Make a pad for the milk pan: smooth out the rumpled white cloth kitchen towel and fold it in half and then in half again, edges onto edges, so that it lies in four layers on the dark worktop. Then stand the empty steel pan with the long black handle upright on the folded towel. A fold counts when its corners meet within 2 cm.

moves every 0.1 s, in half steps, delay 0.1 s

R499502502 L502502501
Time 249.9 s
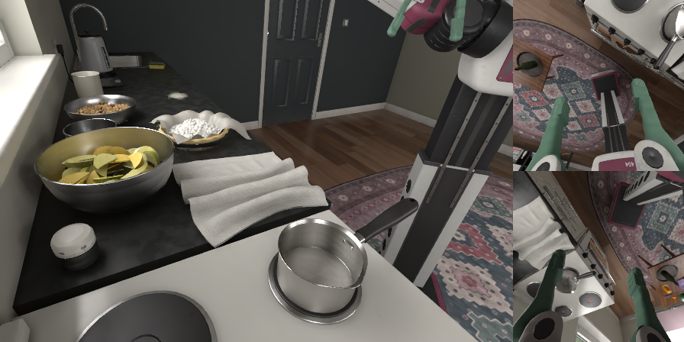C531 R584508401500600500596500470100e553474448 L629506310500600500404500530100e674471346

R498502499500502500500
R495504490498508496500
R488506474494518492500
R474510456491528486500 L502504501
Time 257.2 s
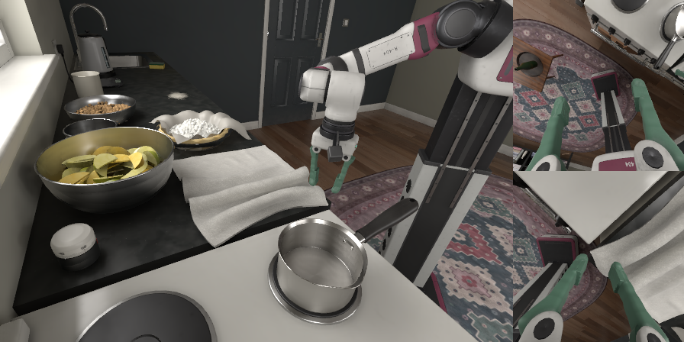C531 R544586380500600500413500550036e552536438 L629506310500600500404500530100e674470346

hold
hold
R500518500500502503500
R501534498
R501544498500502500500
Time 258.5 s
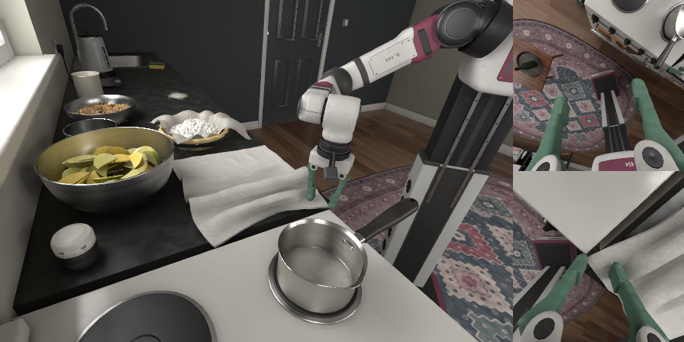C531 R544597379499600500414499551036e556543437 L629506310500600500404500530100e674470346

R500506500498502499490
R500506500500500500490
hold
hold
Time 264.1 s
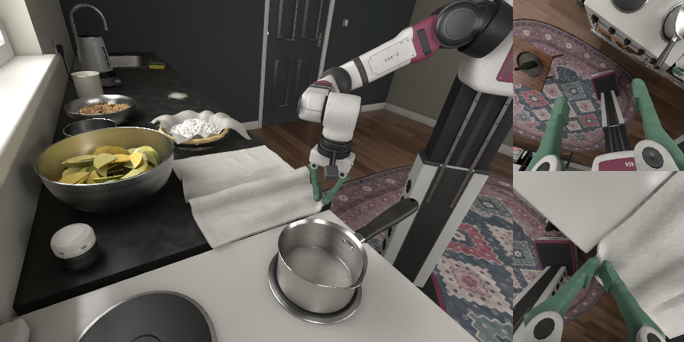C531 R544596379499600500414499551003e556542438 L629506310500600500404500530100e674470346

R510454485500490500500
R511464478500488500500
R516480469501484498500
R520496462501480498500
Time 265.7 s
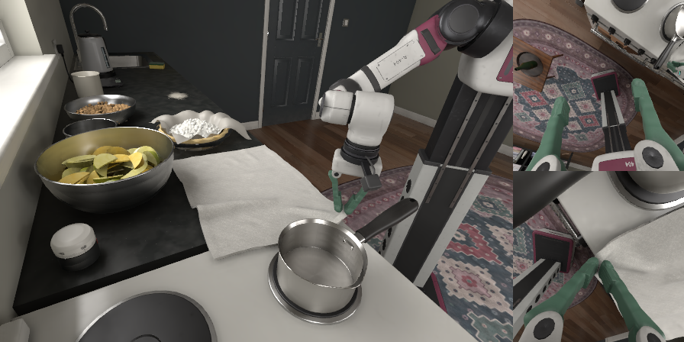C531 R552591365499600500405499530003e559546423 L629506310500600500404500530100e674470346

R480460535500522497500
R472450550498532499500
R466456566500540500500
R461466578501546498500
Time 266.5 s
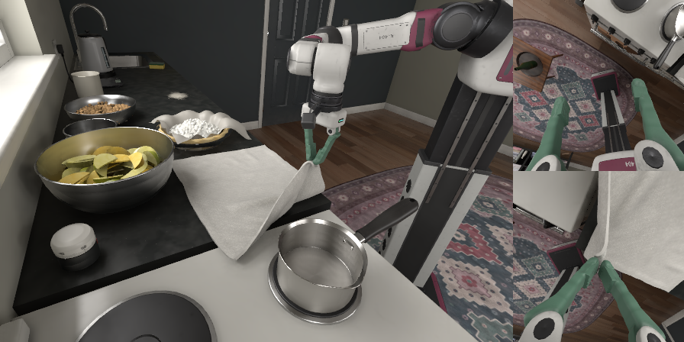C531 R537575392501600500437500578002e548519448 L629506310500600500404500530100e674470346

R456500586515554495500
R456506586517554493500
R455510585517552493500
R455514585514552493500
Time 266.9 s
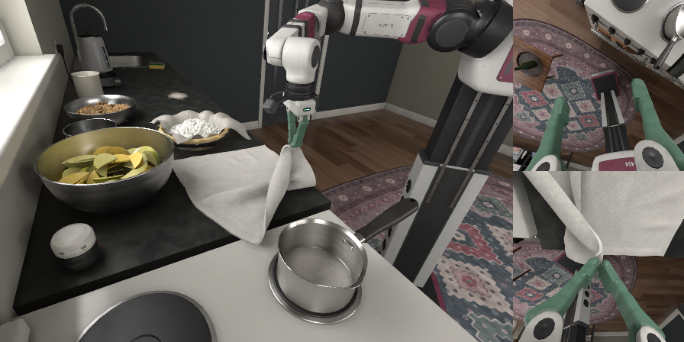C531 R528575411507599509473493596001e549503456 L629506310500600500404500530100e674470346

R456520584507550498500
R457526582503548503500
R458530578500544506500
R461532572496538507500
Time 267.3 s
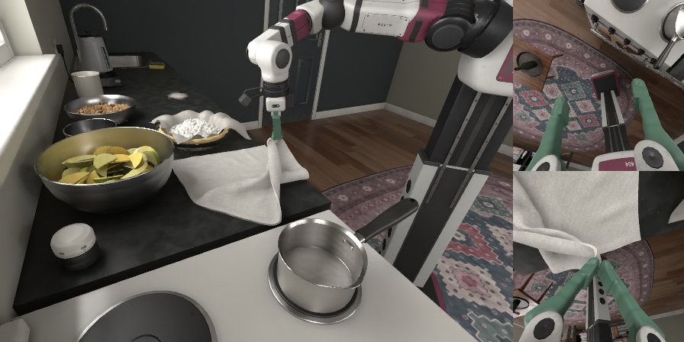C531 R519578428513599510507489599001e550500460 L629506310500600500404500530100e674470346

R466528560494526510500
R471526549492514512500
R478518531494506510500
R487512518496502507500
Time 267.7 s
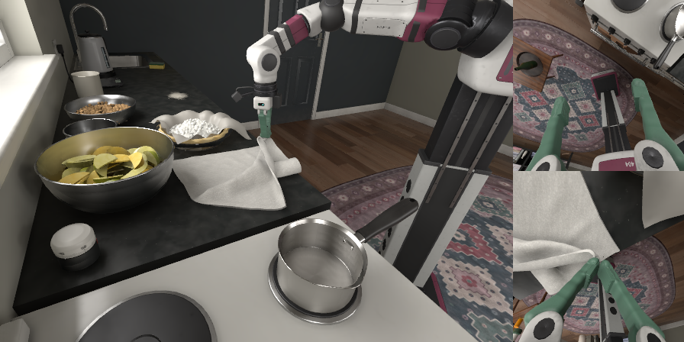C531 R512584442508600503528495596001e553502466 L629506310500600500404500530100e674470346

R493508508
hold
R498504499502500501500
hold
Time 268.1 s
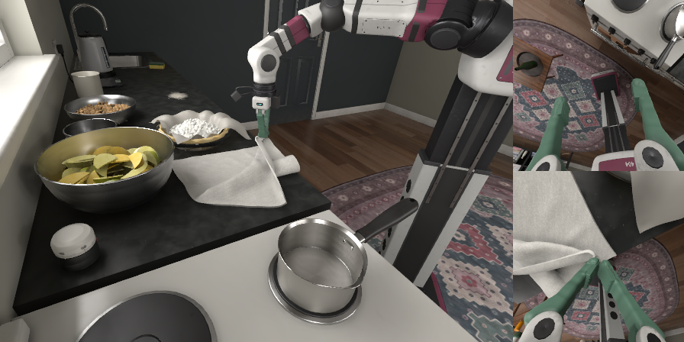C531 R510585444505600502529497596001e553502468 L629506310500600500404500530100e674470346

hold
R500508500
R500516500499500502500
R497524500497500503500
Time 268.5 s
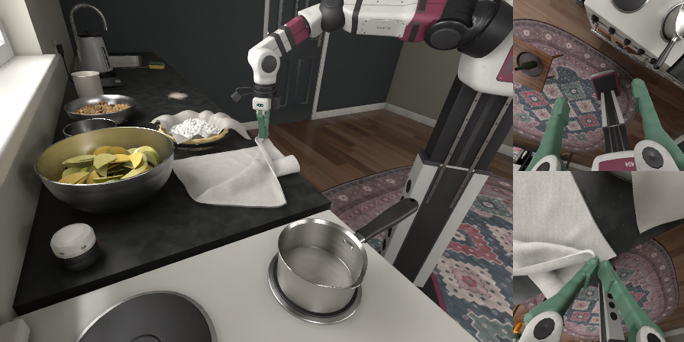C531 R510586444504600502529497596001e553502468 L629506310500600500404500530100e674470346

R497528500498500506500
R497526500498500506500
R498520499
R498510499499500502500
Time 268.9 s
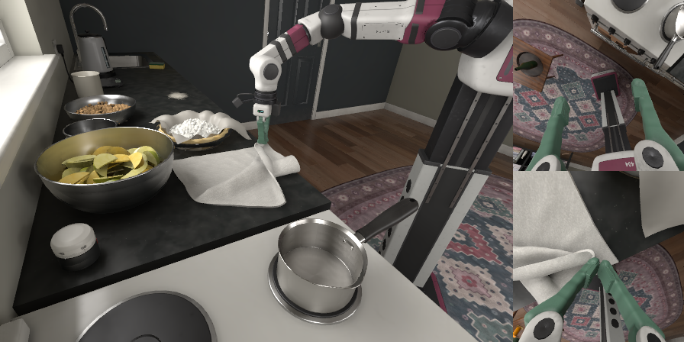C531 R510591444501600500529500596000e554507469 L629506310500600500404500530100e674470346

hold
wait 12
R500502500500500500537
hold
hold
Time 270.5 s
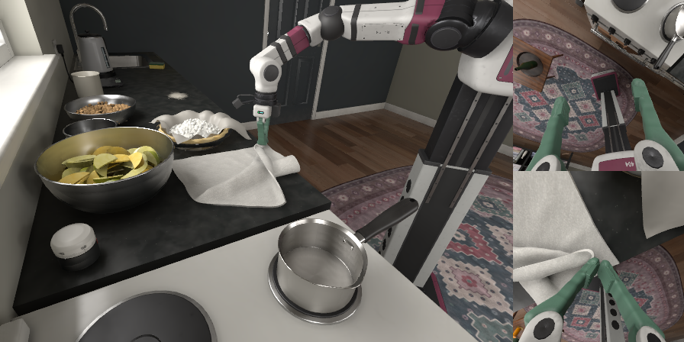C531 R510591444500600500529500596000e555508470 L629506310500600500404500530100e674470346

R498504499
hold
hold
hold
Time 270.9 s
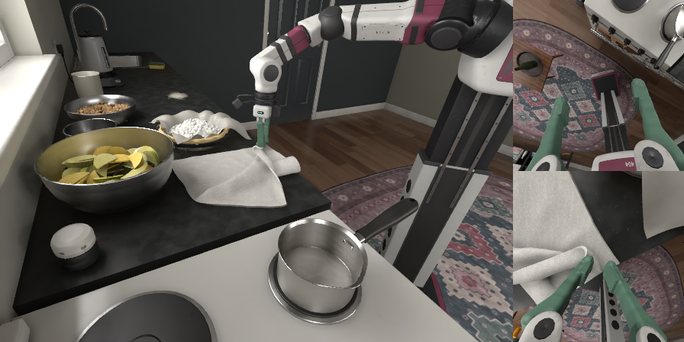C531 R510592444500600500529500596023e554508470 L629506310500600500404500530100e674470346

hold
R500500500
R500492500501500498500
R500480497501498496500
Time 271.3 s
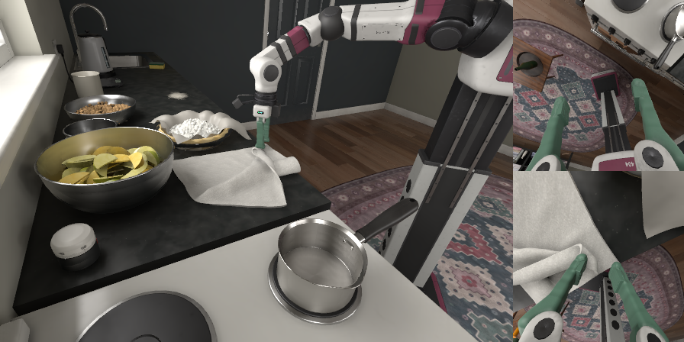C531 R510591444500600500529500596037e554508470 L629506310500600500404500530100e674470346

R501466490504494493500
R501454477505488491500
R501452453504478493500
R500454431501466496500
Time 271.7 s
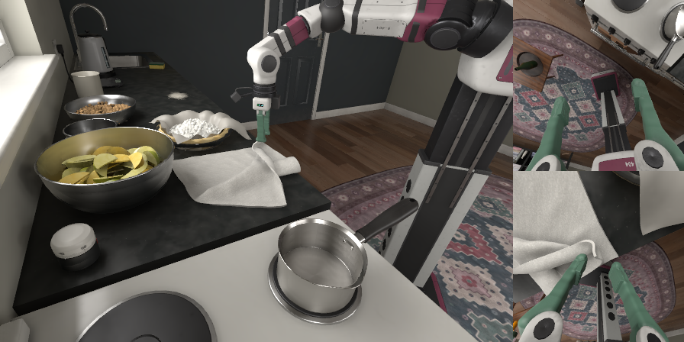C531 R510584442505600502525497597037e553501466 L629506310500600500404500530100e674470346

R501462413501456498500
R504468405499450502500
R508474400496446502500
R510480400495444503500
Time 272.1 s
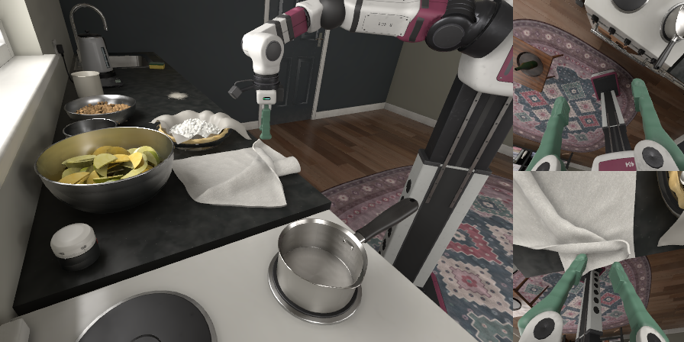C531 R510574424505600504493496600037e550500459 L629506310500600500404500530100e674470346

R513482400493444505500
R515482401493446505500
R518484401495448503500
R519486402496450502500
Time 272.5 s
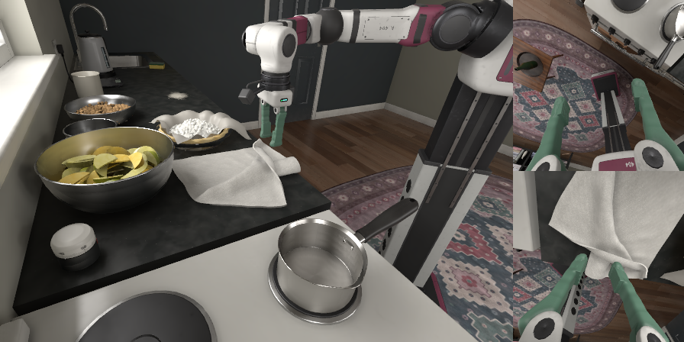C531 R513569402501600502452499588037e547510449 L629506310500600500404500530100e674470346

R519488408497452500500
R519490418500458500500
R516492439500468500500
R509496463500480500500
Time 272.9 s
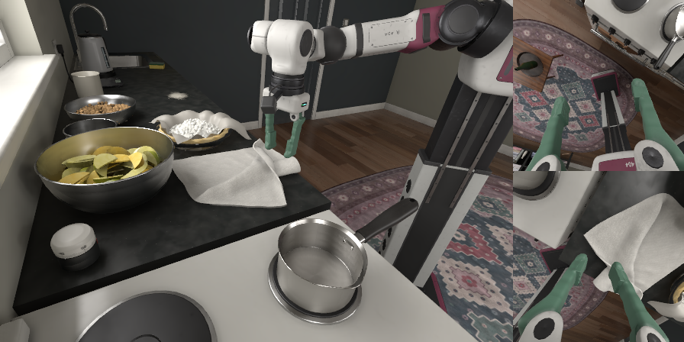C531 R517566382500600500424500564037e546519433 L629506310500600500404500530100e674470346

R503500484499492502500
hold
hold
hold
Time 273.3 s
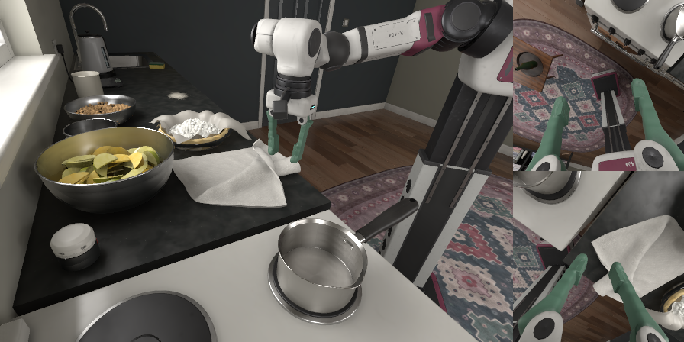C531 R518566377500600500418499557037e547521428 L629506310500600500404500530100e674470346

hold
hold
R501506498 L504508501
R502520501e498514499 L503520503e501518498
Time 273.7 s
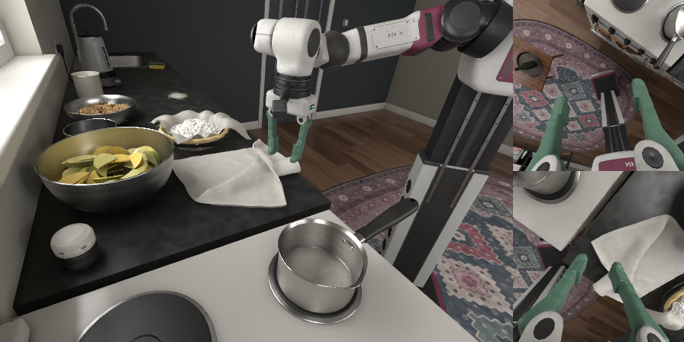C531 R518566377499600500418500557037e546521429 L629506310500600500404500530100e674470346

R502536501e498532499 L503538503e502532501
R500548500e498542499 L502552501e501548498
R498554499e501544498 L502556501e501554496
R500556500e501544498 L503556503e500550497
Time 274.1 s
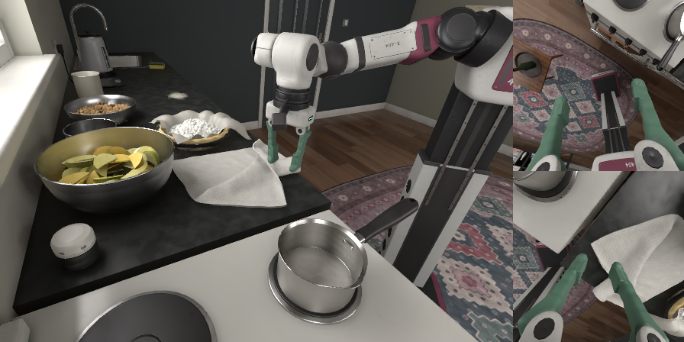C531 R518572377499600500418500557037e547528429 L629513310500600500404500530100e674478345

R500548500e498540499 L503548503e500540500
R500538500e498536499 L505540504e502532504
R502524501e497526497 L505526504e502514510
R502510501 L503512503
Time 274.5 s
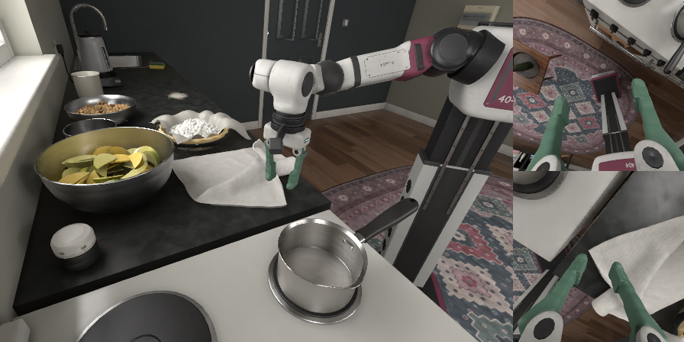C531 R518583377500600500418500557037e547538429 L629523310500600500404500530100e674489345

hold
hold
hold
hold
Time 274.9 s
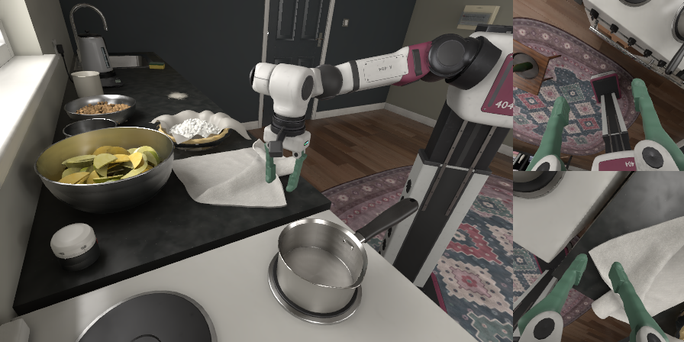C531 R518584377499600500418500557037e546540429 L629524310500600500404500530100e674489346

R501514498
R504528498500502500500
R507540498501504498500
R508548497498504499500
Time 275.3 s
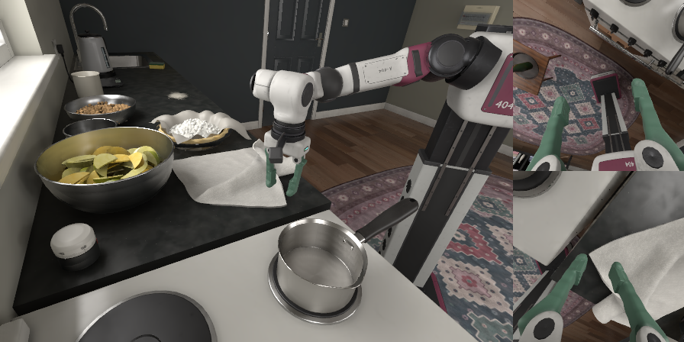C531 R519588377500600500419500558037e547541429 L629524310500600500404500530100e674489346

R504544498498504499500
R503534500
R500522500
R501516498
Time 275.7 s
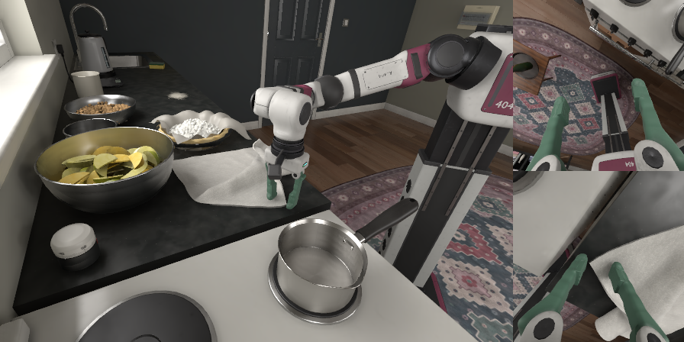C531 R520596376501600500420501560037e548546428 L629524310500600500404500530100e674489346

hold
hold
R500508500
hold
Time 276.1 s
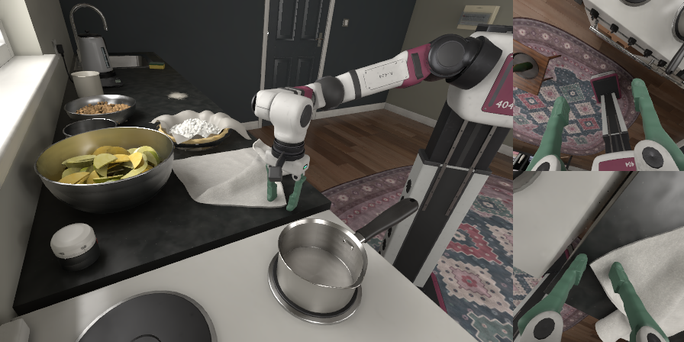C531 R520597376500600500420500560037e549547428 L629524310500600500404500530100e674489346

R500508500500500500462
R499508502
R496506502
R493506505
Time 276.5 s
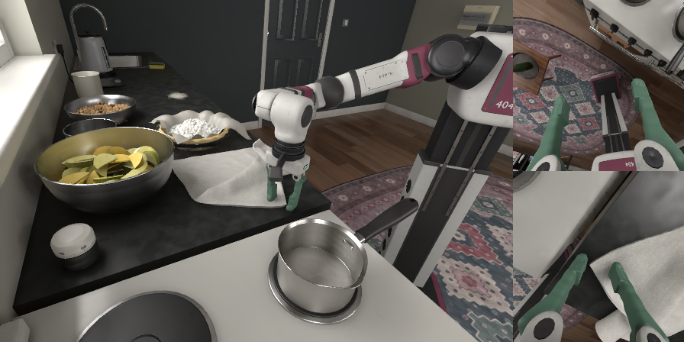C531 R520597377499600500420500560036e549547428 L629524310500600500404500530100e674489346

R493506505
R492506506
R492506506
R493504505
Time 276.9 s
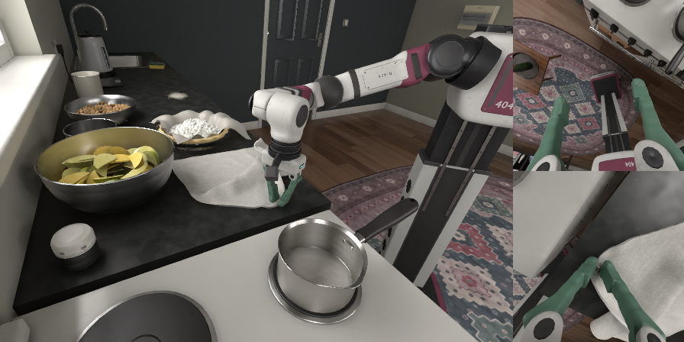C531 R518597378500600500420500560004e548546429 L629524310500600500404500530100e674489346

R493502505
R493504505
R496504505
hold
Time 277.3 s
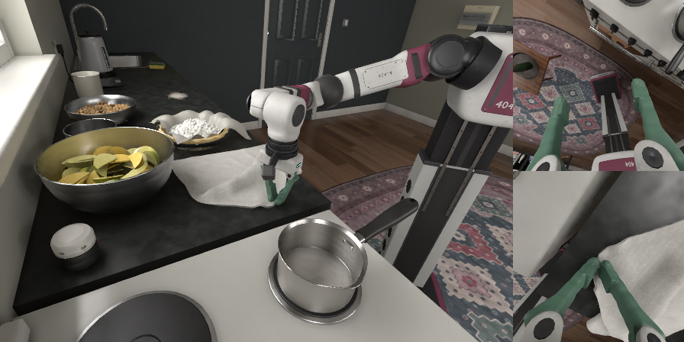C531 R517597379500600500420500560002e548546429 L629524310500600500404500530100e674489346

hold
R499502502
R497498500
R493482502500500503500
R488462505498500509500
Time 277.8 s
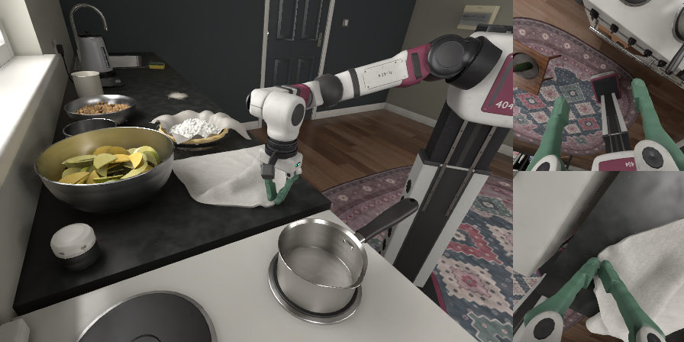C531 R517597379500600500420500560002e548545429 L629524310500600500404500530100e674489346

R479440508495498512500
R468428512495498514500
R450434520496496520500
R434450527497494524500
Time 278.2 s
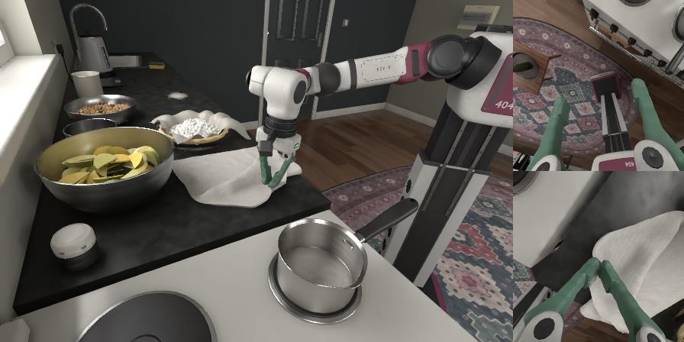C531 R512585381492600497420495559002e546538433 L629524310500600500404500530100e674489346

R421462532498494527500
R413470535498496530500
R412480540501496530500
R412490545502494531500
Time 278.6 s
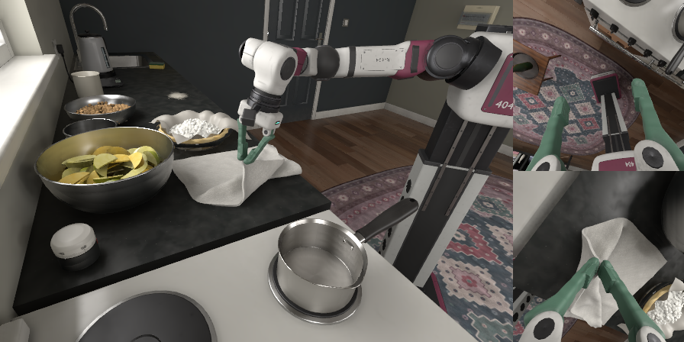C531 R495575388472596495420480556002e545529438 L629524310500600500404500530100e674489346

R414500550504494532500
R414508552505496531500
R416516554506496532500
R418524554508496531500
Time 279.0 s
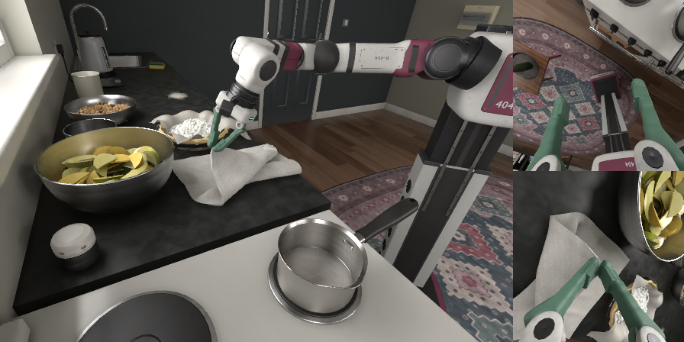C531 R476574399452588496424461552002e545527442 L629524310500600500404500530100e674489346

R425532552509496529500
R434538551509498526500
R443538546508500521500 Le503502497
R454532537508500518500
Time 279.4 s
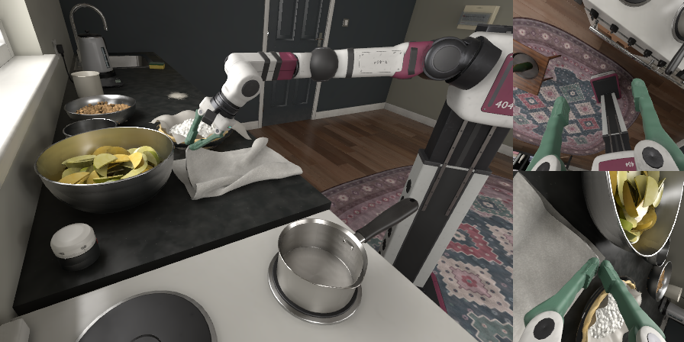C531 R459580410435576499433443548001e546532441 L629524310500600500404500530100e674488346

R469526523507498514500
R484518512
R493510505
R499504502502502501500
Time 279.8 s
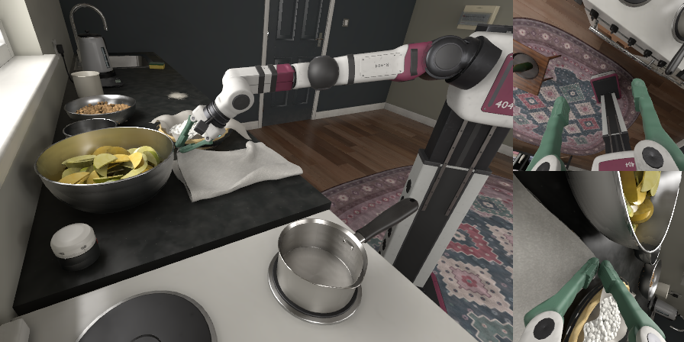C531 R452585416429570502438435544002e546536437 L629524310500600500404500530100e674489346

R500502500
R500502500500500500500
hold
hold
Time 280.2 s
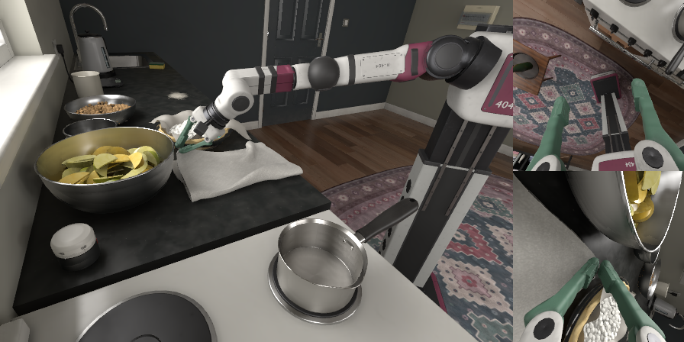C531 R452585416428570502438435544002e546536436 L629524310500600500404500530100e674489346

hold
R500502500
hold
hold
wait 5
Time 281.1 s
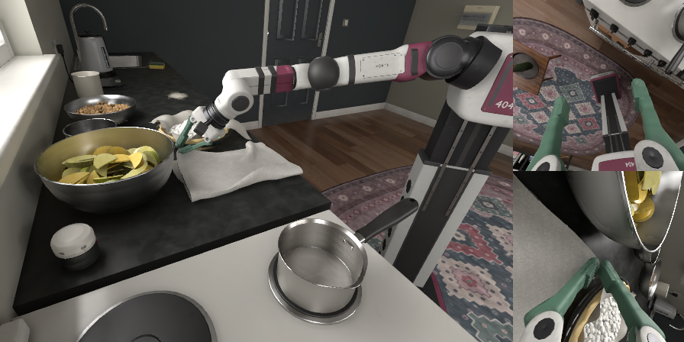C531 R452585416428570502438435544002e546536436 L629524310500600500404500530100e674489346

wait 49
R497498497
R494492498499500502500
R490488496
R487484494500500503500
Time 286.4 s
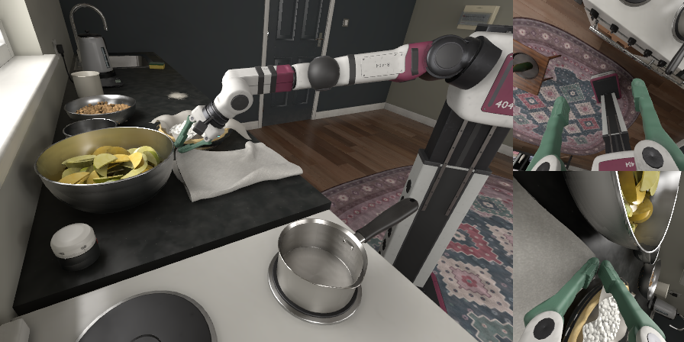C531 R451584416428570502438435545002e546535436 L629524310500600500404500530100e674489346

R490486494500500503500
R493490496
R496496499499500502500
R498500499
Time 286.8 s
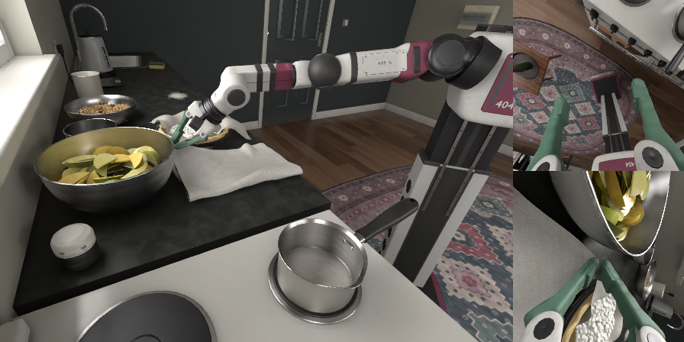C531 R449581415427569502439434545002e545533432 L629524310500600500404500530100e674489346

hold
hold
hold
hold
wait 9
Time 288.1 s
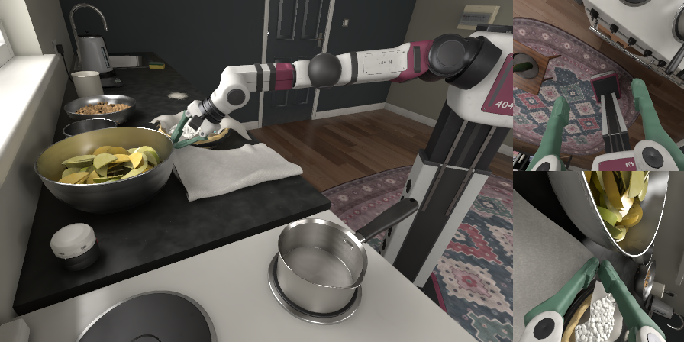C531 R449581415427568502440434545002e545533432 L629524310500600500404500530100e674489346

hold
hold
hold
hold
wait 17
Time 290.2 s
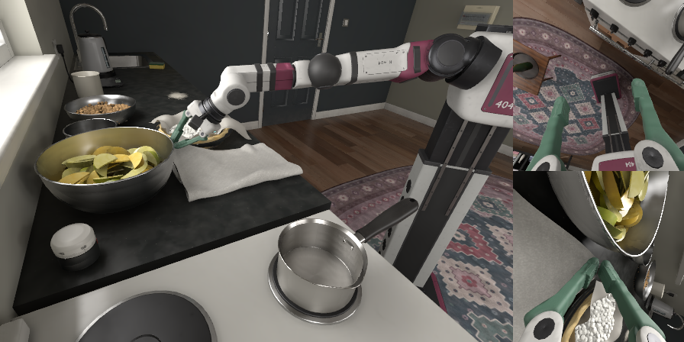C531 R449581415427568502440434545002e545533432 L629524310500600500404500530100e674489346

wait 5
R502508501
R503514500
R504522501
R506528502
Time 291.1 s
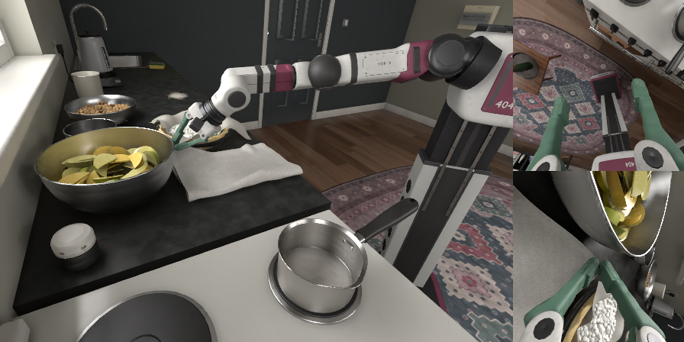C531 R449582415427568501440434545002e545534432 L629524310500600500404500530100e674489346

R509530502
R509526502
R505520504503500500500
R503514503
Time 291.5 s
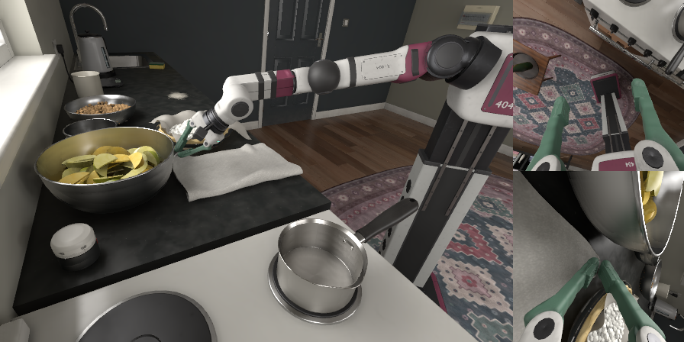C531 R451588415427568502440434545002e546537434 L629524310500600500404500530100e674489346

R502510501
hold
R500502500
hold
hold
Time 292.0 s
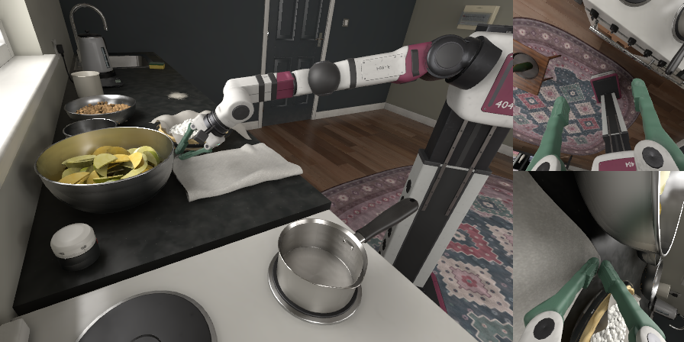C531 R451589416427568502440434544002e546538434 L629524310500600500404500530100e674489346

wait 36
R500502500500500500538
R500500500
hold
hold
hold
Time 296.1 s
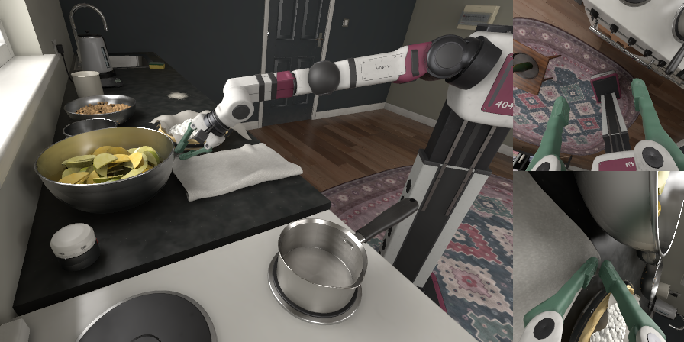C531 R451589416427568502439434544007e546538434 L629524310500600500404500530100e674489346

hold
hold
hold
hold
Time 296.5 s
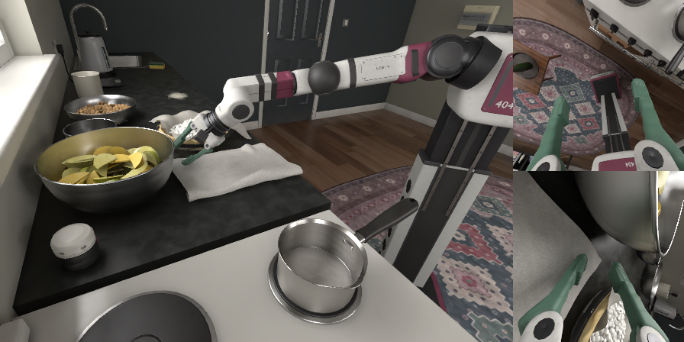C531 R451589416427568502440434544040e546538434 L629524310500600500404500530100e674489346

hold
R498500499
R498498499
R500498500
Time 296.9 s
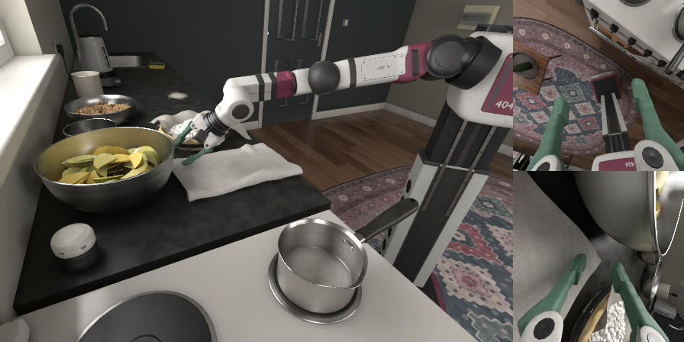C531 R451589416427568502440434544040e546538434 L629524310500600500404500530100e674489346

R500496500
R499496502
R500496500
R500494500
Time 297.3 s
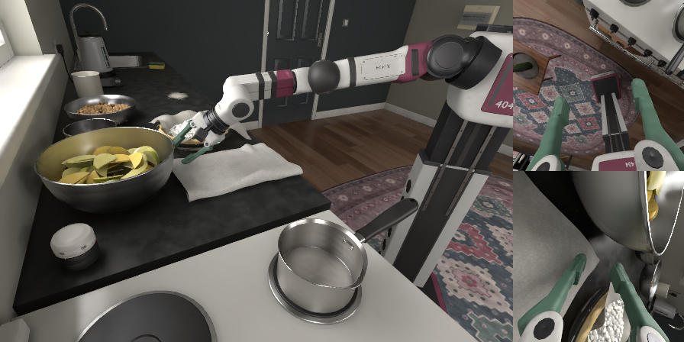C531 R451588416427568502440434544040e546538434 L629524310500600500404500530100e674489346

R500492500
R504488501498500499500
R509476502497502497500
R519464506492506493500
